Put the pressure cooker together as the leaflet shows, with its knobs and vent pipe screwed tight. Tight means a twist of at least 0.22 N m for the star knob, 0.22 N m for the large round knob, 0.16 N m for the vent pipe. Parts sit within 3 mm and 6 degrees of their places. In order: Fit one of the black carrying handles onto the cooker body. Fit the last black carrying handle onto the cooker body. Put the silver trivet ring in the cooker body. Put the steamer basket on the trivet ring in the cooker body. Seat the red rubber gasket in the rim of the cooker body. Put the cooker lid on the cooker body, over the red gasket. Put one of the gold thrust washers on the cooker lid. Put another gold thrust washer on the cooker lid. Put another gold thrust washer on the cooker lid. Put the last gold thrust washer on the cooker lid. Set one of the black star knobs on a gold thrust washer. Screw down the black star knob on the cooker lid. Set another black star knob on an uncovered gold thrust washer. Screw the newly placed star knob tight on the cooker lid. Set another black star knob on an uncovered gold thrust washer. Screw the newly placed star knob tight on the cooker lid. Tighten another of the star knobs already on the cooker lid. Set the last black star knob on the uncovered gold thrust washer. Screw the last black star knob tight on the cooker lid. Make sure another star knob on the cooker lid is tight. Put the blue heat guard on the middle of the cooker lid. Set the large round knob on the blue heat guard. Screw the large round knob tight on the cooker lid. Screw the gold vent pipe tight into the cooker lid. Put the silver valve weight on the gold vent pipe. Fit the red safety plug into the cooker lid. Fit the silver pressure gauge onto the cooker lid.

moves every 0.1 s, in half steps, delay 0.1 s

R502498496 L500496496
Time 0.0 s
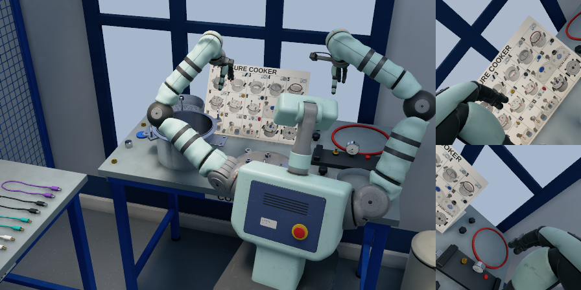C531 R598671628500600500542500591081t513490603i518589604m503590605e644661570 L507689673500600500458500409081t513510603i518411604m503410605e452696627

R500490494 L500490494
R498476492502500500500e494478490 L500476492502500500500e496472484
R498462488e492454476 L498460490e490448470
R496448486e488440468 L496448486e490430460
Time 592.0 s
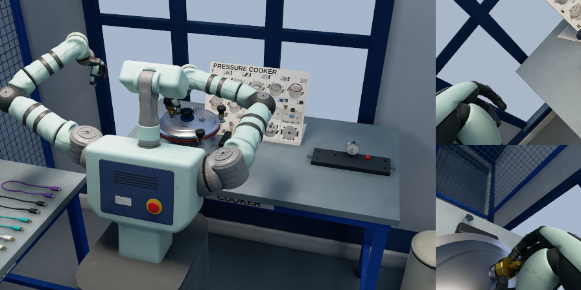C531 R457720675500600501434499575011t514523590i514556592m505537561e537686621 L389693687500600499472499404037t513495595i513427596m506464562e333677617

R503498495499588498500t501506498i501493498e464442498
R501496496500606500500t501506498i501492497m500500497
R501496496502608499500t501507497
R501498496501610498500m500500497
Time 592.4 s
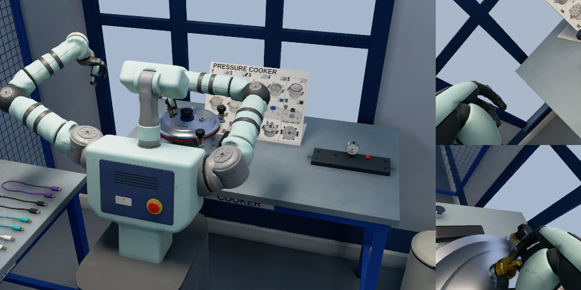C531 R457720674499600499482501598011t513523590i514555591m505537558e530675620 L389693687500600499472499404037t513495595i513427596m506464562e333677617

R501496496501610498500t501505498i501494498
R501496498502610499500t500502500i500498500m500500501
R501496498502602499500t500499500i500501500
R501496498501564498500t500498500
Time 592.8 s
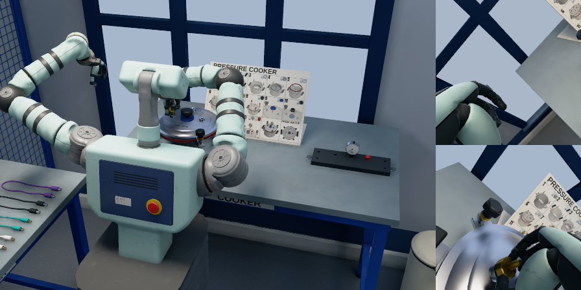C531 R457720674499600500561501579011t513523590i514555591m505537556e507662618 L389693687500600499472499404037t513495595i513427596m506464562e333677617

R501496498501516498500t500498500i500502500
R504498499500460500500t500497500i500502500
R504498499500414500500
R504496499500394500500t500499500
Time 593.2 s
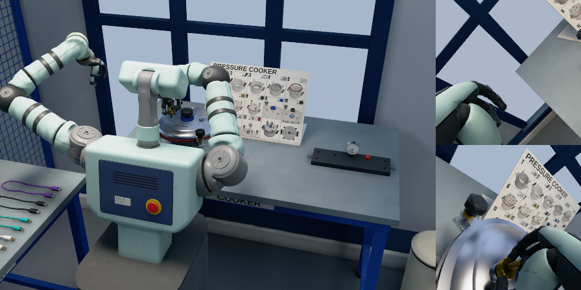C531 R457720674500600500571500570015t513520590i514558592m505537557e502661617 L389694687500600499472499404037t513495595i513427596m506464562e333677618

R501496498501392502500
R499498498501392502500
R500498500500390500500t501503500i500497500m500500505
R502498499500390500500t501505500i500495500
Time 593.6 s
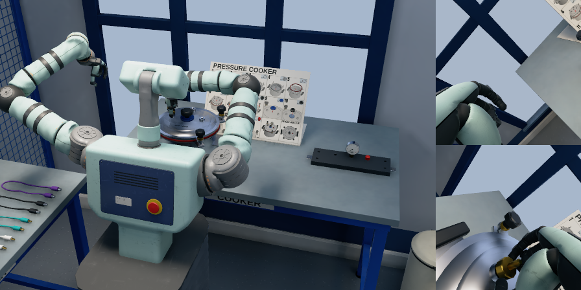C531 R457720674500600500508500600016t513519590i514559592m505537557e526672620 L389693687500600499472499404037t513495595i513427596m506464562e333677617

R502498499501400502500i500495500
R499498498501438504500t501503500i500500499
R499498498499486502500t500499499i500497498
R501498496498542501500t500502498i501495497m500500499
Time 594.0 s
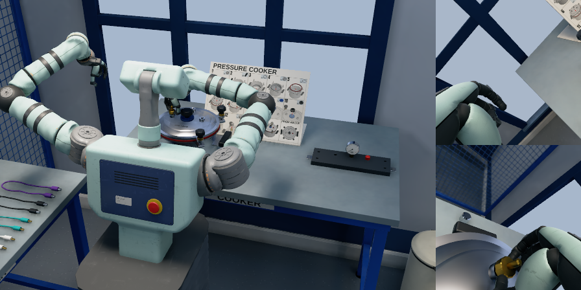C531 R457720675500600501435499576012t514522591i514557592m505537562e537687621 L389694688500600499472499404037t513495595i513427596m506464562e333677617

R501498496500586500500t500506498i501492497m500500497
R501496496500606500500
R503496495500610500500t501507498i501492498m500500497
R501496496502610499500m500500497
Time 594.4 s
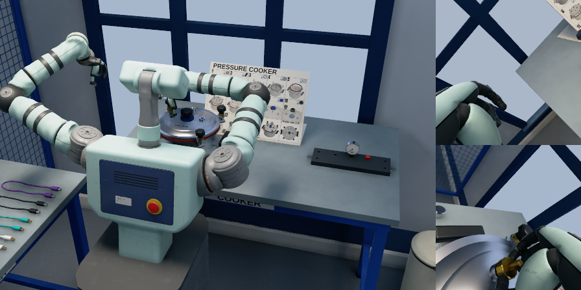C531 R457721674500600499482501598011t513523590i514555591m505537560e530675620 L389693687500600499472499404037t513495595i513427596m506464562e333677617

R501496496502610499500t501505498i501494498m500500498
R501496496501610498500t500502499i500498499m500500501
R501494498501604498500t500499500i500501500
R501494498502566499500t499498500i500501500
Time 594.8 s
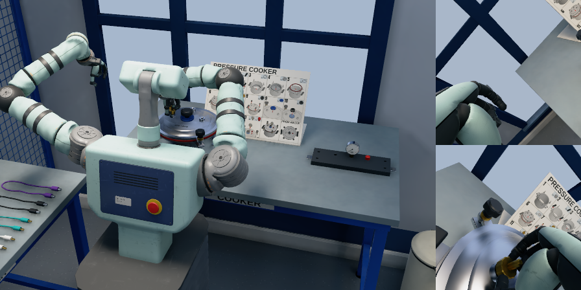C531 R457721674499600499561501580011t514523590i514555591m505537557e507662618 L389693687500600499472499404037t513495595i513427596m506464562e333677617

R501496498502516499500t500497500i500502499m500500501
R506498498501458498500i500502499
R504496499500414500500t500498500
R501496498500394500500t499500500
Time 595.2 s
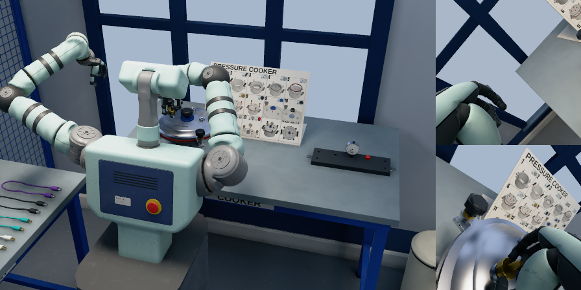C531 R457721674500600500571500570015t513520590i514558591m505537559e502660617 L389694687500600499472499404037t513495595i513427596m506464562e333677617

R501498498500392500500
R502498499501392502500
R502496499501392502500t502502501i500498501m500500503
R499496498498390501500t502505500i500496501
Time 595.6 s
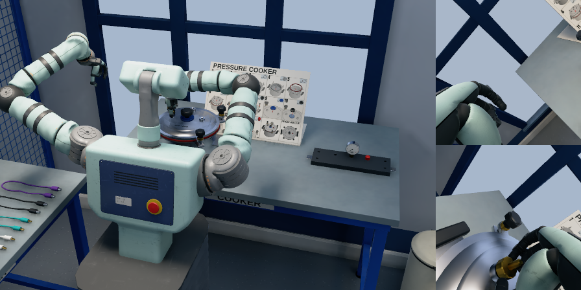C531 R457720674500600500498500600015t512520590i514559591m505537559e526671620 L389693687500600499472499404037t513495595i513427596m506464562e333677617

R500498500499398502500
R502498499501438504500i500501500
R501498498501486502500t500500499i501498498
R499498496498542501500t500503498i501494497m500500498
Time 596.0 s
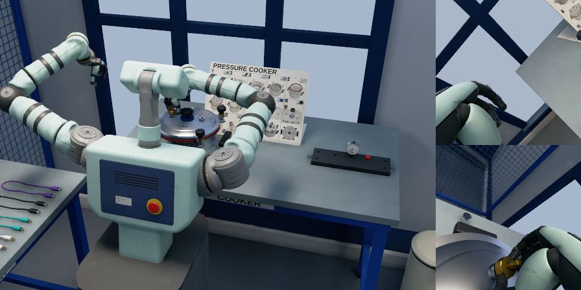C531 R457720675500600500435500576012t515523591i514557592m505537562e537686621 L389693688500600499472499404037t513495595i513427596m506464562e333677617

R499498496500588500500t500506498i501491497m500500497
R501498496500606500500
R501496496500610500500t501507498m500500497
R501498496502610499500
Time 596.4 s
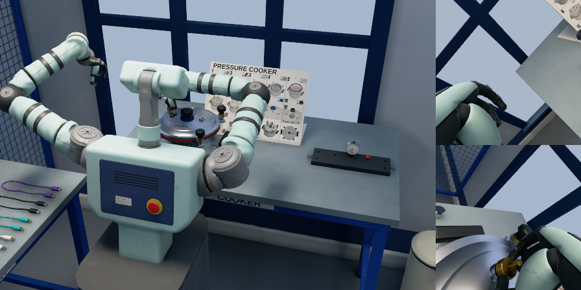C531 R457720674500600499482501598011t513523590i514556591m505537560e530675620 L389693687500600499472499404037t513495595i513427596m506464562e333677617

R501498496501610498500t501505498i501494498
R501496498501612498500t500502499i500498499m500500501
R501496498501604498500t500499500i500501500
R501496498502564499500t500498500
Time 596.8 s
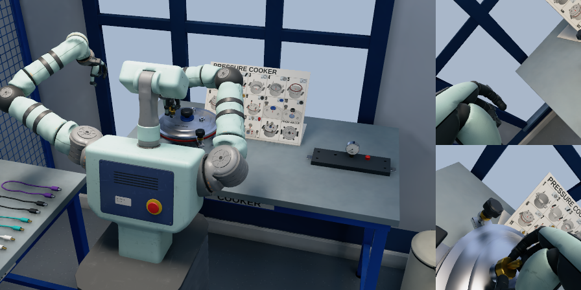C531 R457721674500600499561501579011t514523590i514555591m505537558e506661617 L389693687500600499472499404037t513495595i513427596m506464562e333677617

R501496498502514499500t500497500i500502500
R506496498500458500500i500502500
R504498499500414500500e596524519
R503498497500396500500
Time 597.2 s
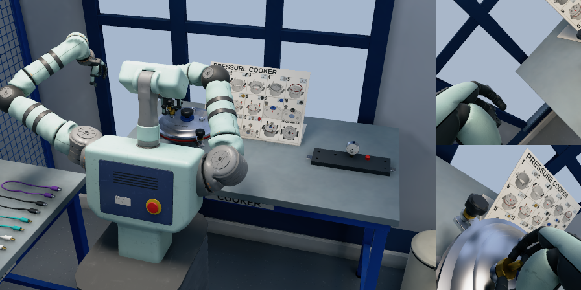C531 R457720674500600500571500571015t513520590i514558591m505537559e502660616 L389694687500600499472499404037t513495595i513427596m506464562e333677618

R501496498500392500500m500500501
R500496500501390502500
R500498500501390502500t501502500i500498500m500500503
R501498498501392502500t501505500i500495500
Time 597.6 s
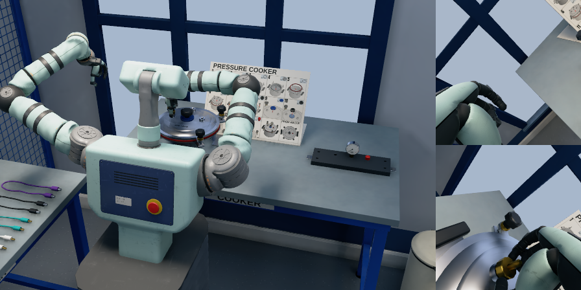C531 R457720674500600500497500600016t513520590i514559591m505537559e526672620 L389693687500600499472499404037t513495595i513427596m506464562e333677617

R502498499501400502500
R500498500501438502500i500501500
R499498496501478502500t500499500i500498499
Rt500502499i501495498m500500499
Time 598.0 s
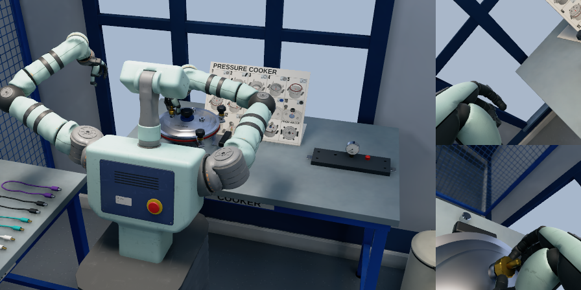C531 R457720675500600501435500576012t514523591i514557592m505537562e537687621 L389694688500600499472499404037t513495595i513427596m506464562e333677617

R501498498t500506498i501492497m500500497
hold
R501498498500508500500t501507497i501492497m500500497
R503498495500546500500m500500497
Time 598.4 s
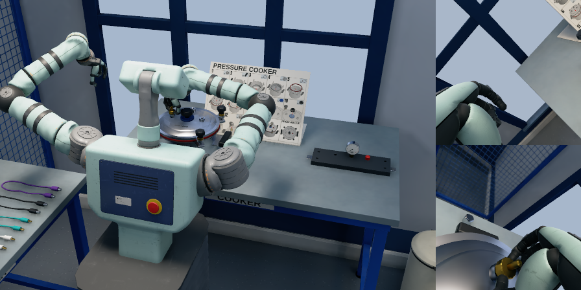C531 R457720675499600500434499575011t514523590i514555591m505537560e537687621 L389694687500600499472499404037t513495595i513427596m506464562e333677617

R503498495498586501500t501508497
R501498496500606500500t501507498m500500497
R501498496499610498500
R501498496499610498500
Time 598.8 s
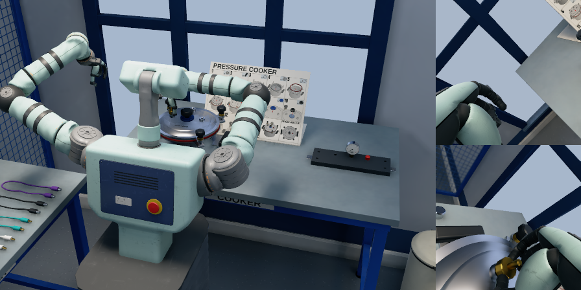C531 R457720674499600500483500598011t514523590i514555591m505537556e530675620 L389693687500600499472499404037t513495595i513427596m506464562e333677617

R501498496502608499500t501506498i501494498m500500499
R501496496502610499500t500502499i500498499
R501496498501602498500t500499500i500501500m500500501
R501496498501564498500
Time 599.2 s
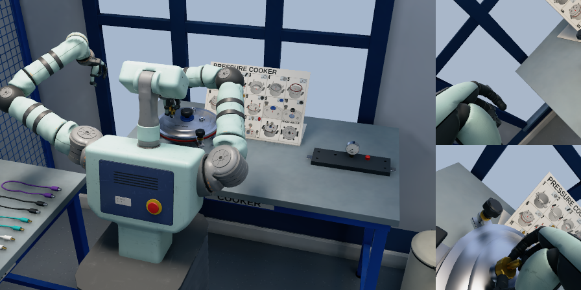C531 R457721674499600500552501585011t514523590i514555591m505537555e507662618 L389693687500600499472499404037t513495595i513427596m506464562e333677617

R501496498502516499500t500498500i500502500
R504498499500458500500t500497500i500502500
R504498499499412498500
R503496497500394500500
